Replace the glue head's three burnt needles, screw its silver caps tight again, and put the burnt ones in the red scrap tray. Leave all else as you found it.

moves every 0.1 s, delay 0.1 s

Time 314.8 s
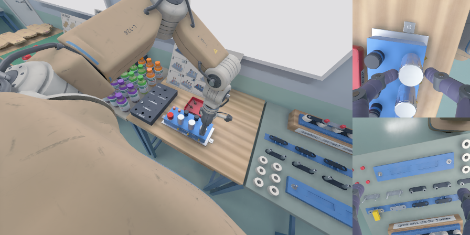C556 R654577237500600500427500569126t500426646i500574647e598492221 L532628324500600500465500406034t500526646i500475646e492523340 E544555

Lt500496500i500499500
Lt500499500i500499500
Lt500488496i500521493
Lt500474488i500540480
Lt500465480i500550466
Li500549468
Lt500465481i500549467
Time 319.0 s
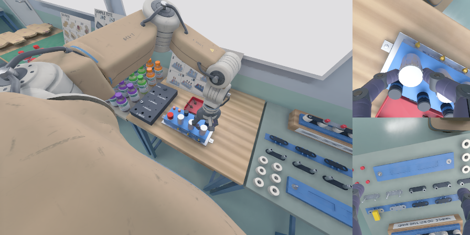C556 R654576237500600500427500569126t500426646i500574647e598492222 L532627324501600500400501494025t500521645i500479646e488533343 E544555

L498497498500468501500
L498498498499471500500
L498498498499474500500
L498497498500481500500
L498497498500491500500
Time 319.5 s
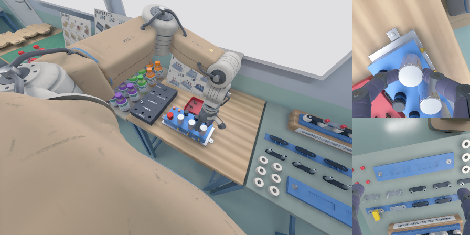C556 R654576237500600500427500569126t500426646i500574647e598492221 L531628324500600500417500444025t500520645i500478646e487536344 E544555

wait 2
Lt500474488i500540478
L499498499t500491497i500516495
Lt500501500i500499500
Lt500503500i500497500
Lt500504500i500497500
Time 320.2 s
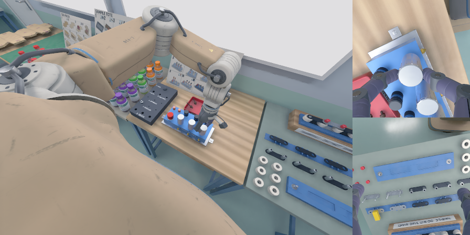C556 R654576237500600500427500569126t500426646i500574647e598492221 L531628324500600500420500440030t500522645i500476646e487537344 E544555

Li500498500
Lt500501500
Lt500501500i500498500
Lt500502501
hold
L499499500500501500500t500502501
L499499500500509500500t500501500
L499499500500519500500
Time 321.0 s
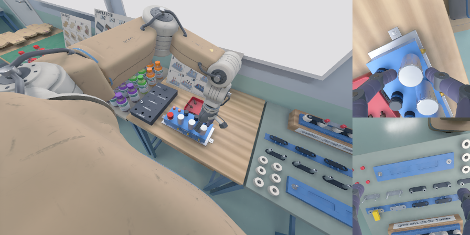C556 R654576237500600500427500569126t500426646i500574647e598492221 L532628324500600500419500441039t500528646i500472646e487537344 E544555

L498499499500525500500
L498498499500528500500e503492498
L498498500500532500500
L499499500500534500500
L499500499500536500500
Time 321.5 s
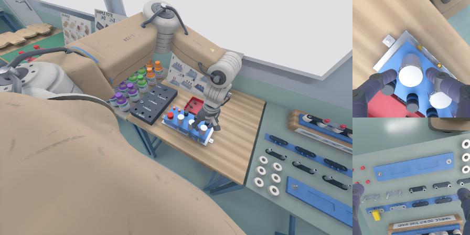C556 R654577237500600500427500569126t500426646i500574647e598492221 L532628324500600500402500481039t500528646i500472646e488534344 E544555

L499499499500539499500
L498498500500541500500
L498498500500543500500e503491497
L499499500500544500500e504490497
L499498499500546500500e504491497
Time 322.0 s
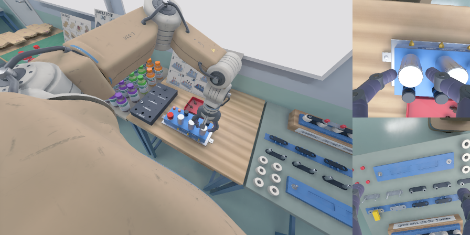C556 R654576237500600500427500569126t500426646i500574647e598492221 L531628324500600500413500549039t500528646i500472646e489531343 E544555

L500498499500549500500e505491496
L499499500500550500500e504492496
L499499500500552500500e504492496
L499498500500552500500e504491496
L499499499500555500500e505491495
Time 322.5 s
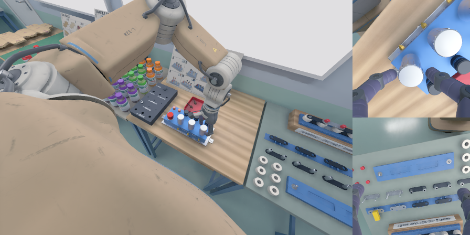C556 R654577237500600500427500569126t500426646i500574647e598492221 L532628324500600500479500598039t500528646i500472646e491526341 E544555

L498499500500555500500e504491495
L498499500500554500500e502496497
L498498499500554500500e501499499
L499499499500554500500e502499499
L499499500500554500500e501501500
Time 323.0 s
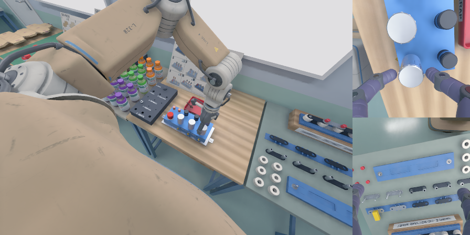C556 R654576237500600500427500569126t500426646i500574647e598492221 L532627324500600500569500573039t500528646i500472646e492522339 E544555

L499499500500554500500e501501500
L498499499500554500500e499503501
L499499499500552499500
L498499499500552500500e500502501
L499498500500550500500e501499500
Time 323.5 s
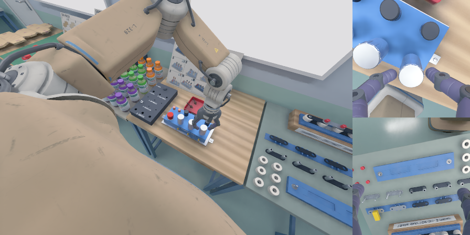C556 R654576237500600500427500569126t500426646i500574647e598492221 L532628324500600500599500487039t500528646i500472646e492522339 E544555

L498499500500549500500e502499499
L498499499500547500500e501501499
L498498499500545500500e501500499
L498499499500542500500e501501499
L499499500500540500500e500502501
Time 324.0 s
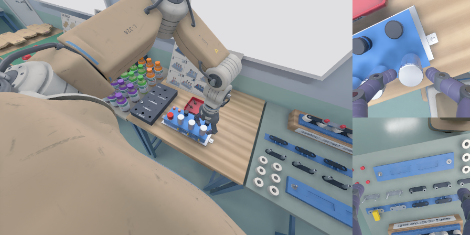C556 R654577237500600500427500569126t500426646i500574647e598492221 L532628324500600500556500417039t500528646i500472646e492523339 E544555

L499499500500538500500
L499499500500536500500
L499499500500532500500
L498498500500530500500
L498498500500528500500
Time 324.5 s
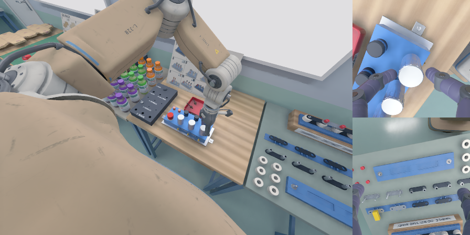C556 R654577237500600500427500569126t500426646i500574647e598493221 L532628324500600500489500401039t500528646i500472646e493521338 E544555

L498498499500524499500
L499499499500514499500
L499499500500505500500
hold
hold
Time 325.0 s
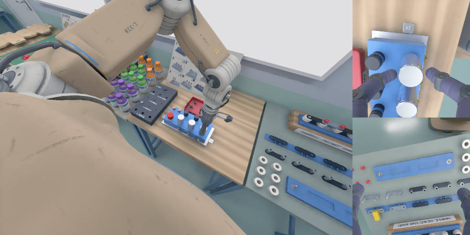C556 R654577237500600500427500569126t500426646i500574647e598493222 L532628324500600500462500408039t500528646i500472646e494520338 E544555

Lt500495500i500505500
hold
Lt500495500i500505500
Lt500495500i500505500
Lt500499500i500501500
Lt500487495i500520492
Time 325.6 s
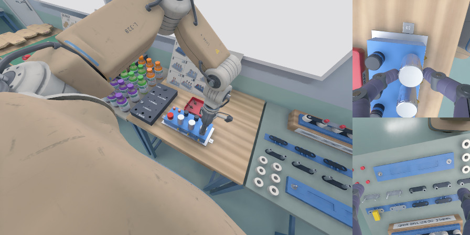C556 R654577237500600500427500569126t500426646i500574647e598493222 L532628324500600500462500407029t500523646i500477647e494520338 E544555

L498499500t500473487i500539479
Lt500464480i500550467
Li500548468
Li500549468
hold
hold
L498497500
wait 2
L497497500500491500500
L497497500500481500500
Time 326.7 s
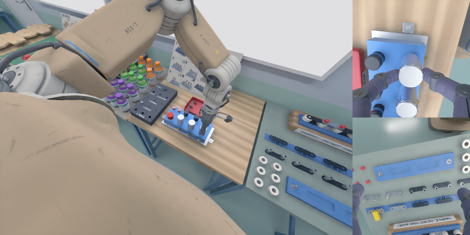C556 R654577237500600500427500569126t500426646i500574647e598493221 L532628324500600500466500406025t500521645i500479646e493520338 E544555

L497497500500474500500
L497498500500471500500
L497498500500468500500
L498497499500465500500
L498497499500463500500
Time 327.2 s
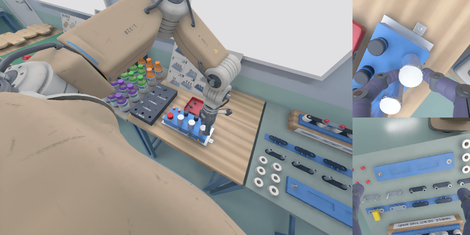C556 R654577237500600500427500569126t500426646i500574647e598492221 L532628324500600500517500401025t500521645i500479646e492523339 E544555

L498498500500460500500
L498498500500458500500
L497497500500457500500
L497497500500454499500
L498498500500452499500e498506502
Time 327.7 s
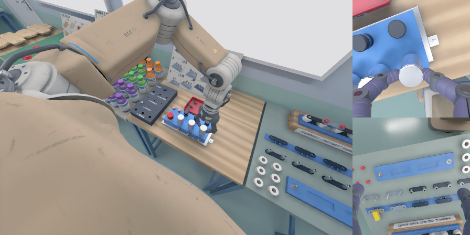C556 R654577237500600500427500569126t500426646i500574647e598492221 L532628324500600500574500432025t500521645i500479646e491527341 E544555

L498498500500451500500
L498497500500449500500
L498498500500448500500
L498498500500448500500
L498498500500446500500
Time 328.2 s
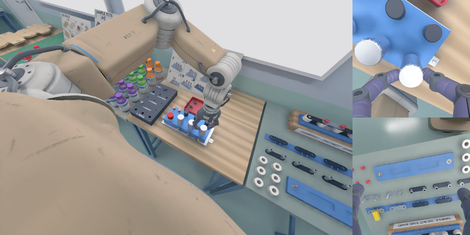C556 R654577237500600500427500569126t500426646i500574647e598492221 L532628324500600500599500514025t500521645i500479646e489531343 E544555

L498498500500445500500
L498497500500445500500e499506502
L498497500500445500500e500500499
Re503503500 L498497500500445500500e500498500
L498497500500445500500e501497499
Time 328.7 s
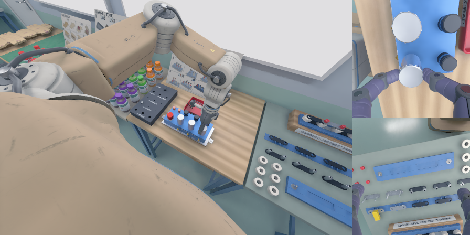C556 R654577237500600500427500569126t500426646i500574647e598493221 L531628324500600500545500589025t500521645i500479646e488534343 E544555

Re503503500 L498497500500446499500e500498500
Re503504500 L498497500501446500500e500501500
Re503506500 L498498501500447500500e501499499
L498498501500449500500e501498499
L498497500500449500500e500501500
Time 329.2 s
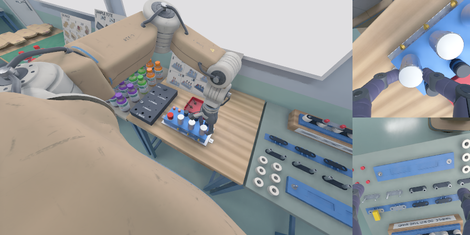C556 R654577237500600500427500569126t500426646i500574647e598493222 L531628324500600500454500589025t500520645i500479646e488534344 E544555

Re504502500 L497497500500451500500e501499500
L497498500500454500500e501497499
L497498500501455500500
L498498500501457500500e502499499
L497498500500460500500e501498499
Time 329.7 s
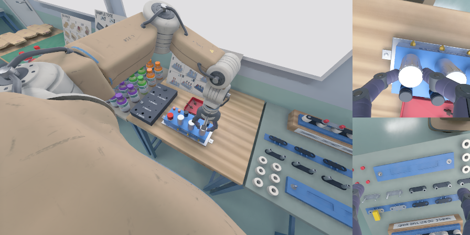C556 R654578237500600500427500569126t500426646i500574647e598493222 L531628324500600500403500526025t500520645i500479646e488534344 E544555

L497497500500462500500
L497498501500464500500
L497498500500467500500
L497497500500469500500
L497498500500473500500
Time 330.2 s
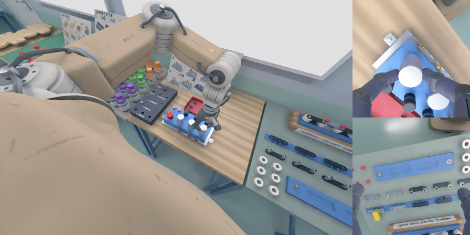C556 R654577237500600500427500569126t500426646i500574647e598493222 L531628324500600500407500463025t500520645i500479646e487535344 E544555

L497498500500476500500
L497498500500485501500
hold
hold
Lt500473487i500540478
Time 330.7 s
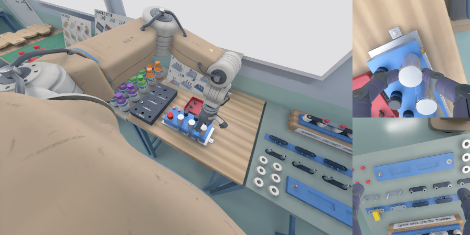C556 R654577237500600500427500569126t500426646i500574647e598493222 L531628324500600500421500439025t500520645i500479646e487537344 E544555

Lt500490497i500515495
Lt500501500i500499500
Lt500503500i500497500
Lt500505500i500496500
Li500498500
Lt500502500
Lt500501500i500499500
Lt500502500
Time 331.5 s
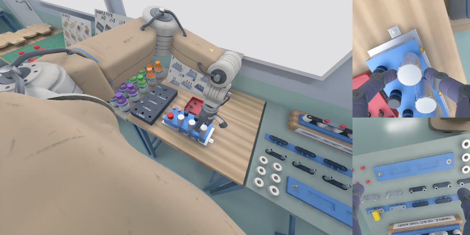C556 R654577237500600500427500569126t500426646i500574647e598493222 L531627324499600500421500439036t500526645i500473646e487537344 E544555

Li500499500
L500499499500502499500i500499500
L500499500500509499500
L499499500500518500500e503494499
Re502500497 L498498500500525500500
L498498499500529500500
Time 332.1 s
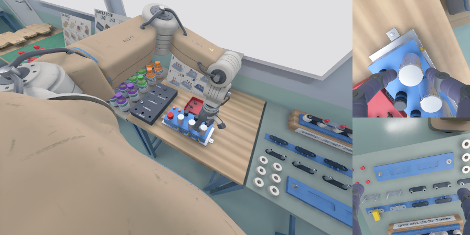C556 R654576237500600500427500569126t500426646i500574647e598493222 L531627324500600500412500453039t500528645i500472646e487536344 E544555

L499498499500532500500
L498499500500535500500
L499499500500536500500
L499499500500539500500
L499498499500541500500
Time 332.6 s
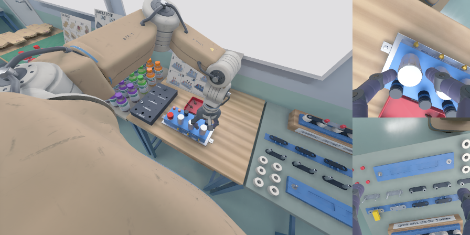C556 R654577237500600500427500569126t500426646i500574647e598492221 L531627324500600500401500511039t500528645i500472646e488533344 E544555

L499498499500543500500e504491497
L499499500500545500500e504490497
L499499500500546500500e504491496
L499499500500549500500e504492496
L498498500500551500500
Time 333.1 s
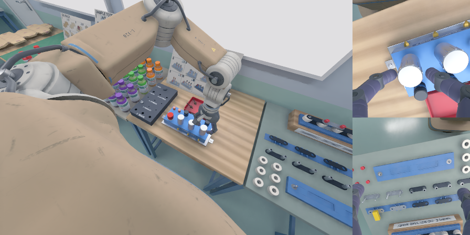C556 R654576237500600500427500569126t500426646i500574647e598492221 L531627324500600500437500578039t500528645i500472646e489528342 E544555

L499497500500552500500
L498499499500552500500
L499499499500554500500e506490494
L499499499500554500500
L499499499500555500500
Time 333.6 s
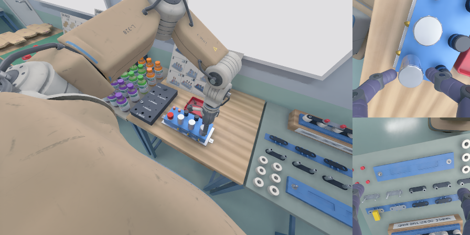C556 R654577237500600500427500569126t500426646i500574647e598492221 L531627324500600500525500597039t500528645i500472646e491524340 E544555

L498499499500555500500e501499499
L498499499500554500500e500501500
L498499500500554500500e500503501
L499498500500554500500e502499499
L499498500500553500500e501502500
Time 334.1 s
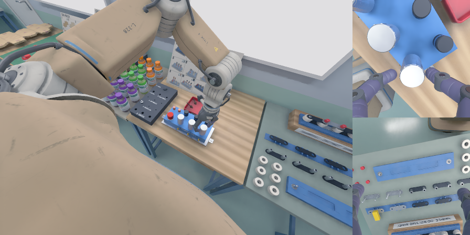C556 R654577237500600500427500569126t500426646i500574647e598493221 L531627324500600500594500534039t500528645i500472646e492522339 E544555

L499499499500553500500e501501499
L498499499500551499500e500502500
L499498499500550499500e500501500
L499499500500549500500e501500499
L498500499500547500500e501503500
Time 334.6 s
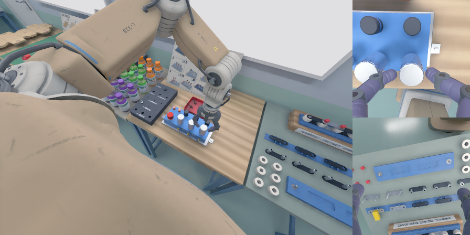C556 R654577237500600500427500569126t500426646i500574647e598492221 L532627324500600500585500447039t500528645i500472646e492522340 E544555

L498499499500545500500e501501500
L498498500500542500500
L499499500500541500500e501502500
L498499500500538500500e500503501
L498499500500535500500
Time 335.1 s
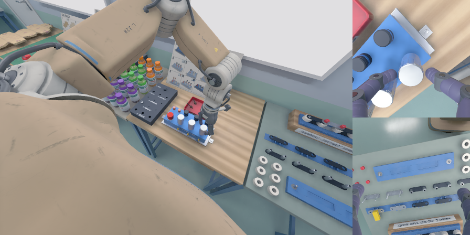C556 R654577237500600500427500569126t500426646i500574647e598493221 L532628324500600500524500403039t500528645i500472646e492522339 E544555

L498499500500533500500
L498498499500531500500
L499498499500528500500
L499499500500524500500
L499499500500514500500
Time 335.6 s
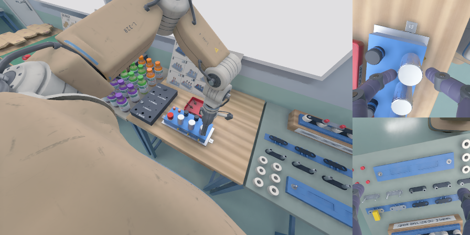C556 R654577237500600500427500569126t500426646i500574647e598493222 L531628324500600500466500406039t500528645i500472646e493520338 E544555

hold
L498499500
hold
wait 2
L499499499
hold
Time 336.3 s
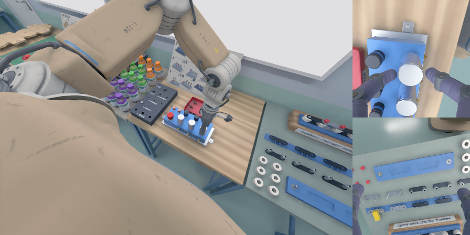C556 R654577237500600500427500569126t500426646i500574647e598493222 L532628324500600500462500407039t500528645i500472646e493520338 E544555

hold
hold
Lt500496500i500505500
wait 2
Lt500497501i500505500
Lt500497501i500499500
Lt500496500i500499500
